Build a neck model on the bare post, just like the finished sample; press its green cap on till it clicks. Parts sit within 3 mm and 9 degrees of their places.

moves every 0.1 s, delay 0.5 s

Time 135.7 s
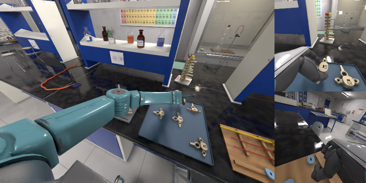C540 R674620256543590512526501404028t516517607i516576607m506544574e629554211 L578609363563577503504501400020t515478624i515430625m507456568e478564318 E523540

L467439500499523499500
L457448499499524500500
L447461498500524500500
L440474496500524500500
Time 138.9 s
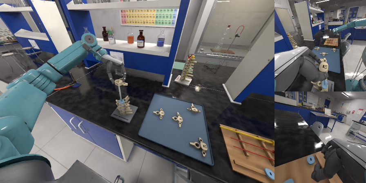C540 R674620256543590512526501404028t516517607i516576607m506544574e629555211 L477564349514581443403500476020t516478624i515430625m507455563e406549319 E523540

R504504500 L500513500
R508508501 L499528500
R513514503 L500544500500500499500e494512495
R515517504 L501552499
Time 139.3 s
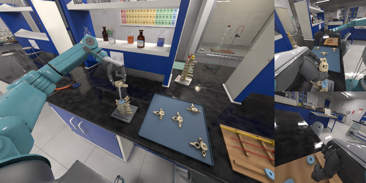C540 R674620256543590512526500404028t516517607i516576607m506544574e629555211 L477566349514581443403500476020t516478624i515430625m507455563e406550319 E523540

R513517504 L501549499
R509514503 L500539499
R505511502 L500526500
R501508501 L500514500
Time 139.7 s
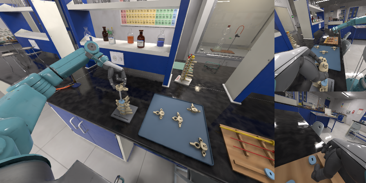C540 R678623257543590512526500404028t516517607i516576607m506544574e629556213 L477576349514581443403500476020t516478624i515430625m507455563e405553317 E523540

L500506500
R499503500i499501501
L500501500500501500500
Ri499501501
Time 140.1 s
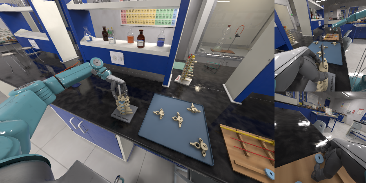C540 R682629258543590512526500404028t516517607i516576607m506544574e627559217 L477593349515581443403501476020t516478624i515430625m507455563e404559316 E523540

hold
Rt501502500i500498501 Lt500492499i501507499
R499502500t501505500i500495500 L500500500t500497500i500502500
Lt500501500i500499500
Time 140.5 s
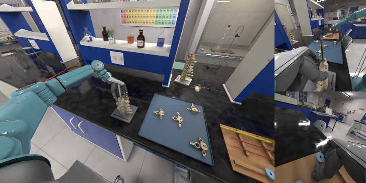C540 R682630258543590512527500404028t516517607i517576607m506544574e627560218 L477595349515581443403501476020t517478624i515430625m507455563e404559316 E523540

Rt500504500i500495500 Lt500501500i500499500
R498502501i500495500 L500498501t500502500i500498500
Ri500495500 L500491503t500502500i500498500
Rt500501500i500495500 L498484508t500504500i500496500
Rt499499499i500498499 L489483523501497501500i500496500m500501502
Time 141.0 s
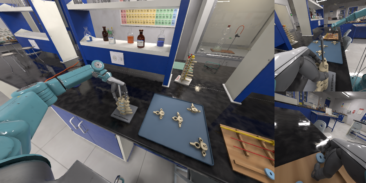C540 R682630258543589512527500404023t517521606i517574608m506544574e627560218 L477594349515581443403501477021t517479624i515429625m507455563e405559316 E523540

Rt499501499i500497498m500500498 L478488537502494501500t499502500m500501505
R498500501t500504499i501496498m500500497 L465502540505488502500m500502507
R498497501m500500497 L455516535507483504500m500501507
R498490500t500505499i500494499m500500497 L457518526507483504500m499500506
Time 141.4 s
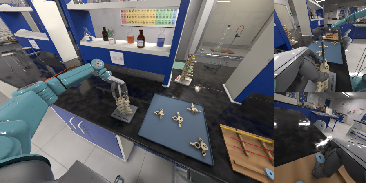C540 R682630258543589512527500404020t517522607i517570608m506544574e627560218 L476591351514581443403501477025t517481624i515426625m507455563e405558317 E523540

R498482500500499500500i500494499m500500497 L468514519506487503500e484496489
R493477504500496500500t500503499i500495499m500500497 L482508513504492502500t499500500
R484474508500491500500t500501499i500497499m500500497 L491504507502496501500m500500501
R468473513500484500500m500500497e505484481 L496502503
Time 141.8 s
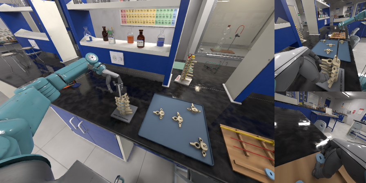C540 R682630258543590512527500404019t517523606i518569607m506544571e627560217 L463591367521585451408500461028t516483624i515423625m507457570e405556317 E523540

R454473517500477500500t501502499i501496498e504484480
R446473521500473501500i501495498m500501498
R444473523500472501500t500503499m500501498
R443473524499472500500t500504499i501494498
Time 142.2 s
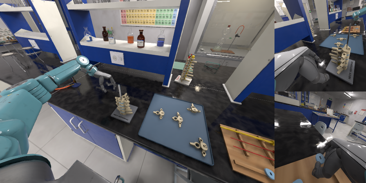C540 R678621260542590515533500406018t517523606i517569608m506544567e629556213 L454596373524588459414500449028t515483624i515423625m506457574e401555314 E523540

R443474525499472500500m500500498
R444474526500472501500
R444474526500471501500e501491510
R444472526500471500500
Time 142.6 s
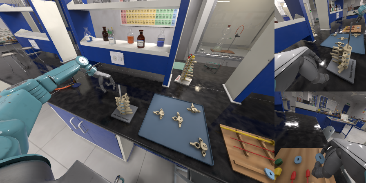C540 R656609270533590529565501424019t518523606i517569608m506545565e630550206 L453596373524588460414500449028t515483624i515423625m506457574e401555315 E523540

R443471526500471500500
R443473527500471501500
R443475528500472501500
R444474528500472501500e495489530
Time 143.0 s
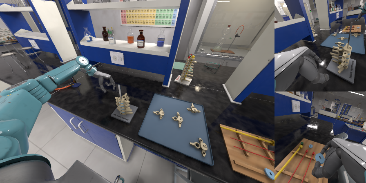C540 R632597281519590540590500457018t517523607i517569608m506545563e630548208 L453596373524588460414500449028t515483624i515423625m506457574e401555314 E523540

R444472527500471501500e493486530
R445471526500471500500e492486530
R445471527500472500500e490486532
R444473527500472501500e487486532
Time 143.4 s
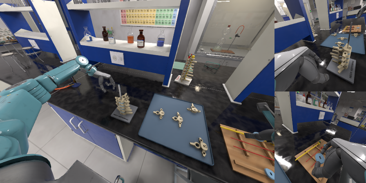C540 R607586292501590544600500498018t517523607i517569608m506545563e629545218 L453595373524588460414500449028t515483624i515423625m506457574e401555314 E523540

R443477527500471501500e485488531
R441482527500471501500e483491532
R440486528501471501500e480495533
R440491529501471501500e476498534
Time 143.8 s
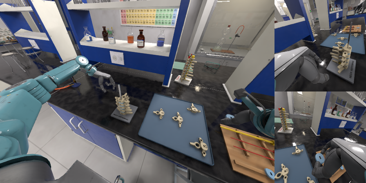C540 R582573304483590540592500539018t517523607i517569608m506545563e625539232 L453595373524588460414500449028t515483624i515423625m506457574e401555314 E523540

R440494531501471501500e475501533
R438497531500471501500e471503534
R437499532500472501500e465503535
R437500531501472501500
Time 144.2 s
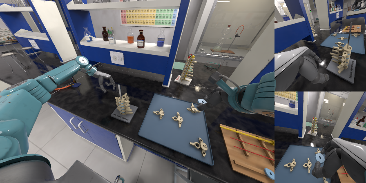C540 R557565315467590529567501574018t517523607i517569608m506545563e618535247 L453596373524588460414500449028t515483624i515423625m506457574e401555314 E523540

R438499531501472501500
R438500531501472501500
R438501531501472501500
R442502529501474501500e441498524
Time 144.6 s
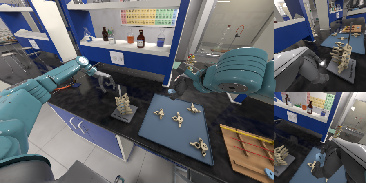C540 R530563328458590512530501595018t517523607i517569608m506545563e605535262 L453596373524588460414500449028t515483624i515423625m506457574e401555314 E523540

R447502527501476501500e438489518
R455502523501480500500e439488511
R464503519501484500500e440493506
R478507513501491501500e459498503
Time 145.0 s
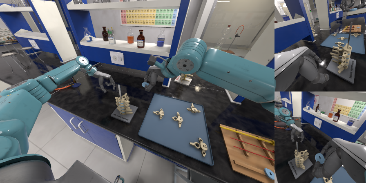C540 R503563340457590494488501599018t517523607i517569608m506545563e584537275 L453596373524588460414500449028t515483624i515423625m506457574e401555314 E523540

R491511506501497501500e486502500
R500510502t499503499i500495499e501503500
R502506501t499501499i500497499m500500501
Rm500500502
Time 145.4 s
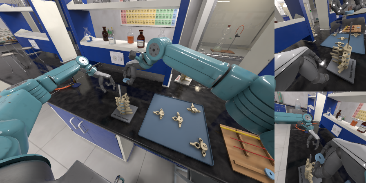C540 R483564349461590480458501591018t517523607i517569608m506545563e557533281 L453596373524588460414500449028t515483624i515423625m506457574e401555314 E523540

Rm500500503 L499500500
hold
hold
R500500500
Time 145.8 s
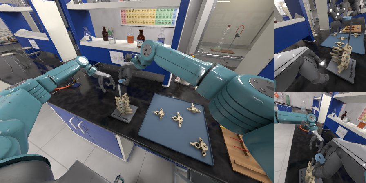C540 R481567350461590480455500589018t517524607i517569608m506545563e553533281 L453595373524588460414500449028t515483624i515423625m506457574e401555314 E523540

hold
hold
R500500499
hold
hold
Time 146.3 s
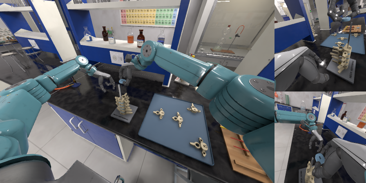C540 R481567351461590480455500589018t517523606i517569608m506545566e554533281 L453595373524588460414500449028t515483624i515423625m506457574e401555314 E523540

R494499496498503502500
R489499493496506504500
R489499492496506504500m500499501
R492500493497505503500
R496502497498503501500
R499505499
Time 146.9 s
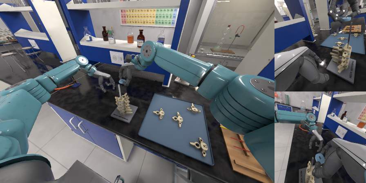C540 R480567350460590480456500590018t517523606i517569608m506545566e554533281 L453595373524588460414500449028t515483624i515423625m506457574e401555314 E523540

R500507499
R500507500
R500505500
hold
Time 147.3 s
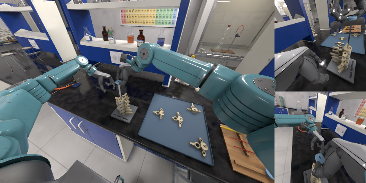C540 R476567347454586479463503593018t517524606i517569608m506544567e556533281 L453595373524588460414500449028t515483624i515423625m506457574e401555314 E523540

R500500500
hold
R500501500
R500510499
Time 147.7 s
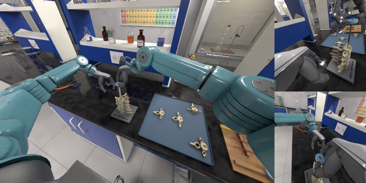C540 R476569347454586479464503593018t517524606i517569608m506544567e556534281 L453595373524588460414500449028t515483624i515423625m506457574e401555314 E523540

R500523499
R499538498
R497547498e500523500
R498543498t501501500i501496499e500520499
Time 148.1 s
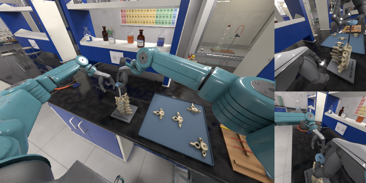C540 R476569347454586479463503593018t517524606i517569608m506544567e556534281 L453595373524588460414500449028t515483624i515423625m506457574e401555314 E523540

R500532498i501495499m500501499
R501521499500500500500t500502500i501495499m500501498
R500513499t499503499m500501498
R500506499i501494498m500500498
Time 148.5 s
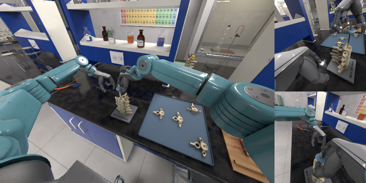C540 R476581347454586479464503593018t516524606i517569608m506544567e557542281 L453595373524588460414500449028t515483624i515423625m506457574e401555314 E523540

Rt499503499m500500498
hold
hold
R500502499t499501500i500497500
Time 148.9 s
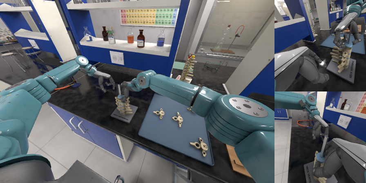C540 R476593347454586479464503593017t518524606i517569607m506545565e556547281 L453596373524588459414500449028t515483624i515423625m506457574e401555314 E523540

R500501500t500499500i500499500m500500501
Ri500501500
R501500500t500498500i500502500 L501499500
R503493501t499498500i500502500 L506493497500499500500
R508484503t499497500i500502500 L512484493
R520478506t498494500i499506500m500499504 L521470488
R533477508t499495500i499505500m500499507 L529458483
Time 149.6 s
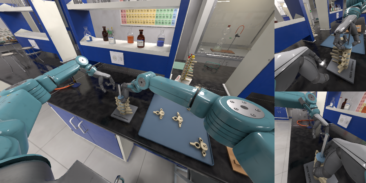C540 R476594347454586479464503593018t518524606i517569607m506545564e556548281 L453595373524588460414500449028t515483624i515423625m506457574e401555314 E523540

R546478500500501500500m500499507e541487495 L536451479500499499500
R554481489500502500500m500500506e557485489 L540449477
R559483479500502500500e563487483 L545453475499499500500
R561485475500502500500m500500502e563490476 L550462472499499500500
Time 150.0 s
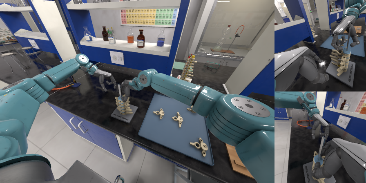C540 R480588348454586479464503593024t517520606i517573607m506544565e559545281 L458589370524588460415500448028t515483624i515423625m506457574e399553313 E523540

R562487475m500500501e559492471 L555476471499498499500
R563488475500501500500 L558491470
R563487477499502499500 L559508469e520503512
R563486478499502499500 L558521469500499499500
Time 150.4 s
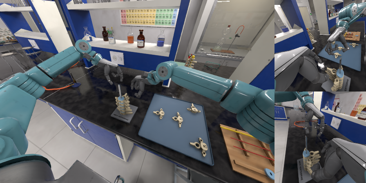C540 R501580345454586481466503594028t516517606i516576607m506544573e581540277 L475568361525588460415500447028t515483624i515423625m506457574e400548315 E523540

R563487477500501499500 L554529470
R564488476500501500500e535500458 L552532472499498499500
R564488476500502500500 L553533472
R563486476 L554535471
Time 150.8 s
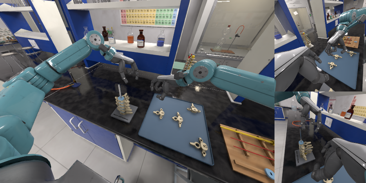C540 R528574334453587483469502595028t516517606i516576607m506544574e604537263 L499563347526588460416500445028t515483624i515423625m506457574e408547320 E523540

R563486477499501499500 L553535469500499499500
R564486478499502499500e516498464 L552535469
R563486477500502500500e513496466 L551534470
R562485476500502500500 L551533471500498500500
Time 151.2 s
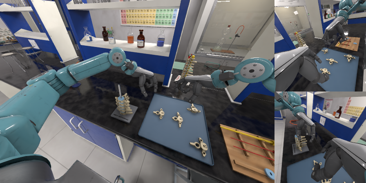C540 R555569324453587485472501596028t516517606i516576607m506544574e619537245 L523576335527587460417500444028t515483624i515423625m506457574e420553325 E523540

R562486476500502499500 L551533471
R562488476 L551534472500498499500e549520491
R562489476500501499500 L551534472
R562488477500502500500e502495487 L548533474
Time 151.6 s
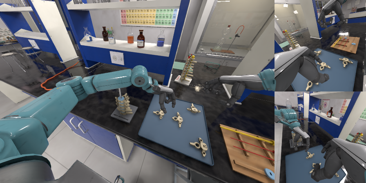C540 R582563314453587487475501597028t516517606i516576607m506544574e627537229 L545591321528587460418500443028t515483624i515423625m506457574e439561327 E523540

R560487477500502500500 L537531480501499500500
R555488477500502499500 L524528488
R543490482 L511522495
R531492488500501499500 L503514499
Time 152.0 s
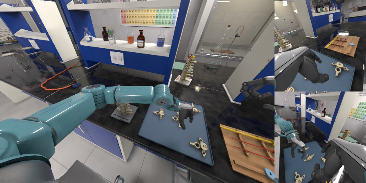C540 R608557303454588488477501597028t516517606i516576607m506544574e629537218 L567605308529587459419500442028t515483624i515423625m506457574e460569323 E523540

R519495494 L500507501
R510497497
R504498499
hold
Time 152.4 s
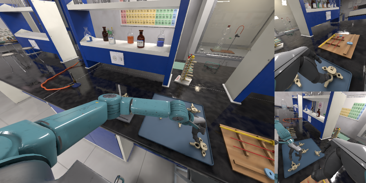C540 R632552294453588491480500598028t516517606i516576607m506544574e629535217 L579616302529587460419500441028t515483624i515423625m506457574e472575316 E523540

hold
hold
hold
hold
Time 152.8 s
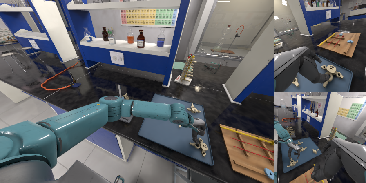C540 R637551292454588491480500598028t516517606i516576607m506544574e629534218 L579618302530587460419501441028t515483624i515423625m506457574e472576316 E523540

R501501501
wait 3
L503502496
L506506492
L509510488
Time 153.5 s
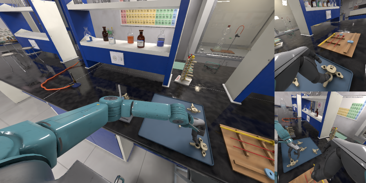C540 R637551292454588491480500598028t516517606i516576607m506544574e629534219 L579618302530587460419501441028t515483624i515423625m506457574e472576316 E523540

L511512487
L508512490
L504512494
L501510498
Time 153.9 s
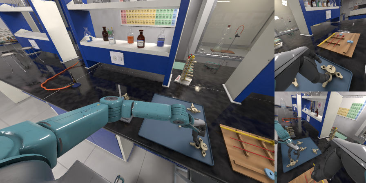C540 R637551292454588491480500598028t516517606i516576607m506544574e629534219 L580619300530587460419501441028t515483624i515423625m506457574e473577315 E523540

L500507500
L500504500
hold
hold
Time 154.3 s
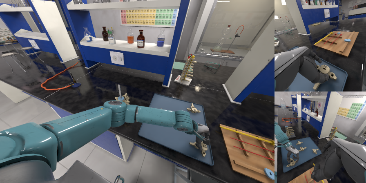C540 R637551292454588491480500598028t516517606i516576607m506544574e629534219 L583624296529587460419500441028t515483624i515423625m506457574e476580311 E523540

hold
Lt500495500i500505500
L500501500
Lt500495500i500505500
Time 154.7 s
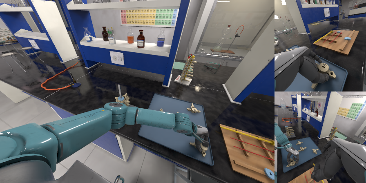C540 R637551292454588491480500598028t516517606i516576607m506544574e629534219 L583626296530587460419501441028t515483624i515423625m506457574e477581310 E523540

Lt500496500i500505500
Lt500496500i500505500
Lt500499500i500502500
Lt500495499i500505499m500500499
L500499500t501491498i501509498m500500497
L500491500t501490498i501511498
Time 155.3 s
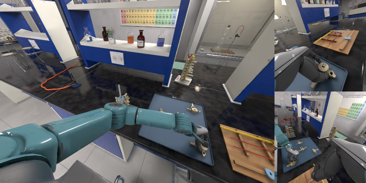C540 R637551292454588491480500598028t516517606i516576607m506544574e629534219 L583627296530587460419501441021t515479624i515428626m506457574e477581310 E523540

L500481500t501489498i501512498m500500497e500490507
L500472500500501500500i501512497m500500497e500485510
L500465500500503500500m500500497e501481511
L501453501500508500500m500500497e503473513
L501443502499512500500e505466514
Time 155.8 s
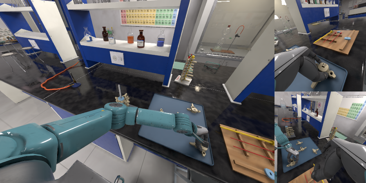C540 R637551292454588491480500598028t516517606i516576607m506544574e629534219 L583625296530587460419501441019t515477624i515430626m506457572e477580311 E523540

L501437501499514500500m500500497e506463512
L500435500500514500500e508463509
L499433500500515500500t500489498m500500497e510463505
L497433503500516500500
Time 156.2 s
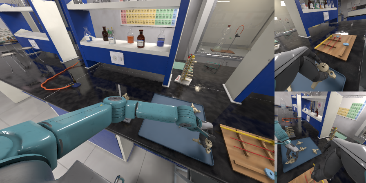C540 R637551292454588491480500598028t516517606i516576607m506544574e629533219 L583610296528587459416501445019t515477624i515431625m506457568e477572315 E523540

L488436506499517500500
L477442508499518500500i502510498m500499499
L463454514500519500500
L452467519500519501500
